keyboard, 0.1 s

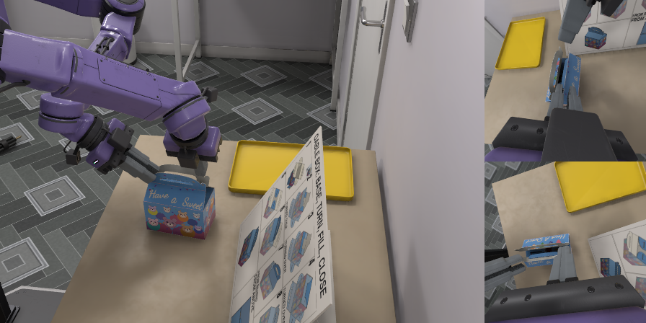R -80 668 891, 9 91 42, 98 0 -22, 0. L -187 697 911, 73 69 1, -24 26 -93, 12. Base. Camera 837, 0 59 81, 100 0 0

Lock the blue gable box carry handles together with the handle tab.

R> r1
